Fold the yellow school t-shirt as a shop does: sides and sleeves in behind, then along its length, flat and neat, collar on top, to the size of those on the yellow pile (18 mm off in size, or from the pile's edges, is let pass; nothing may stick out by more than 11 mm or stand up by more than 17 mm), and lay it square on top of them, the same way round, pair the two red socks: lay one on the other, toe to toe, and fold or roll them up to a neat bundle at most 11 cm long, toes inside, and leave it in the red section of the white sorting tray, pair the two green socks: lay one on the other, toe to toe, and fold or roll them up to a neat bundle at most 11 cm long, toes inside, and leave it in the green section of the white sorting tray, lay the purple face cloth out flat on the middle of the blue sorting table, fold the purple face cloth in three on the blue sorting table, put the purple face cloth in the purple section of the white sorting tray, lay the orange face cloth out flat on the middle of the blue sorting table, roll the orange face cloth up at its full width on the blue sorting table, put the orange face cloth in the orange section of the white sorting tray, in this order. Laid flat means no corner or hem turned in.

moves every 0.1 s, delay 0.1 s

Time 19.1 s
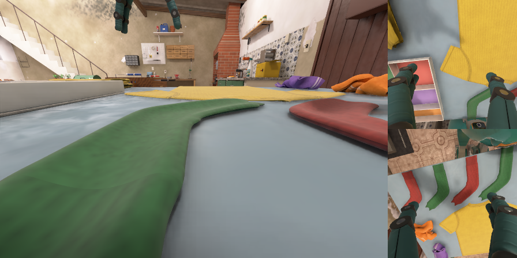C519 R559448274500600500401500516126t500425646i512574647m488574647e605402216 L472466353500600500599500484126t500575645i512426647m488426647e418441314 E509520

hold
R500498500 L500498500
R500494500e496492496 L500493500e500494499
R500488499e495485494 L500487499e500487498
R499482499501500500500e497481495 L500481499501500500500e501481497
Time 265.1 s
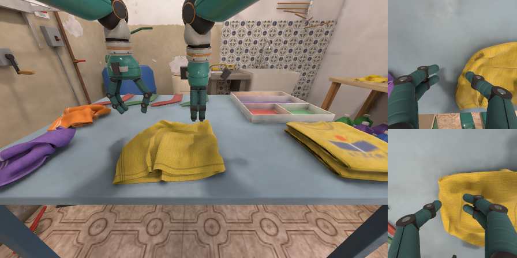C528 R503539351500599515499515401040t500471646i512528647m488528647e550461287 L453536353500600502599500488050t500534645i512467646m488467647e421464285 E500529

B478527498
B483521498
B489513499
hold
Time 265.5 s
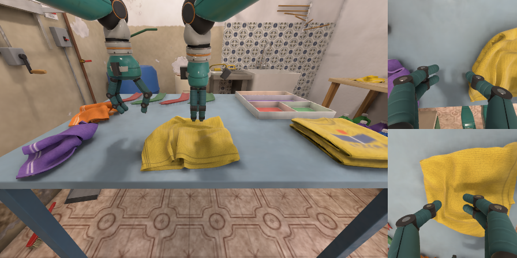C528 R503539351500599516499516401040t500471646i512528647m488528647e550461287 L453537353500600503599500488050t500534645i512467646m488467647e422464286 E500529

hold
hold
hold
hold
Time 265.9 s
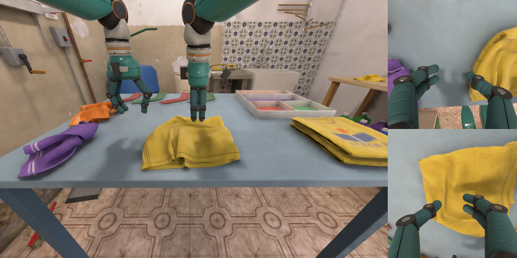C528 R503539351500599515499515401040t500471646i512528647m488528647e549461286 L453537353500600502599500488050t500534645i512467646m488467647e421464285 E500529

hold
hold
hold
R501500499t500506500i500495500m500495500 L502501499500497500500t500494500i500506500m500506500
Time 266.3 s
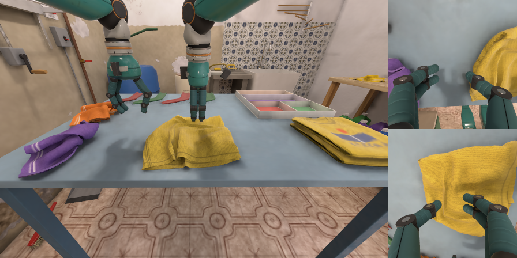C528 R503539351500599515499515401040t500471646i512528647m488528647e550461287 L453537353500600502599500488050t500534645i512467646m488467647e421464286 E500529

R502500498499500500500 L504501497500493500500t500488500i500512500m500512500
R505501497t500506500i500495500m500495500 L507501495500488500500t500488500i500512500m500512500
R506502496499500500500t500506500i500495500m500495500 L509502494500485500500t500495500i500504500m500504500
R507502495498500500500i500495500m500495500 L509503493500483500500t500496499i500503499m500504499
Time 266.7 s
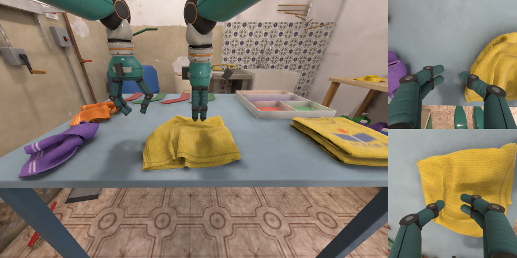C528 R505539349500599514499514401027t500478646i512522647m488522647e552461287 L455537351500600502600500504028t500523645i512478647m488477647e421463286 E500529

R507502495t500502500i500498500m500499500 L509503493500483500500t500497500i500503500m500504500
R507503495498500500500t500506498i500495499m500495499 L509503494500483499500t500497499m500503499
R507503495t500501500i500498500m500498500 L509503493499483499500t500492498i500506499m500506499
R507502495498500500500 L508503493499484500500t500499500i500501500m500501500
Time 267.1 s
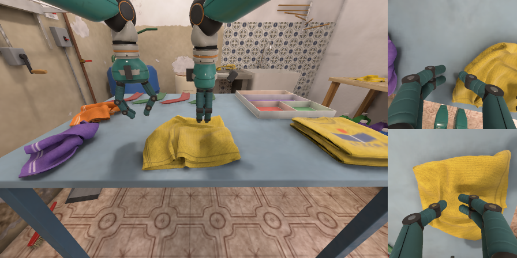C528 R508540347500599512499512401018t500483645i512518646m488518646e555460287 L459538348500600502596500529021t500519644i512481646m488481646e421463285 E500529

R506501496 L508502493500484500500t500495499i500504499m500504499
R506501496498500500500 L509502493500483500500t500503502i500499501m500499501
R507502495 L509502493500483500500t500497499i500503499m500503499
R507502495498500500500 L510502493500484499500t500503501i500499501m500499501
